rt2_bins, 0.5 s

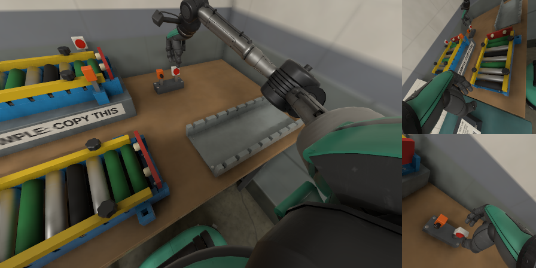R 705 -293 968, 4 0 -100, 100 0 4, 34, tips 15 22 124, 23 71 125, 6 71 125, -10 40 66, -21 39 60. L 317 388 1065, 0 0 -100, -71 71 0, 24, tips 15 -27 124, 21 -66 125, 4 -66 125, -13 -67 122, -28 -69 110. Base. Head -32 42. Camera 145 -44 1246, 50 -39 -77, -52 -85 9

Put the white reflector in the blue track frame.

0 128 127 118 128 128 128 164 128 128 128 128 128 128 128 128 128 128 128 128 128 128 128 128 128 128 128 128 128 191 128 128 128 128 128 128 128 128 128 128 128 128 128 128 128 128 128 128 128 128
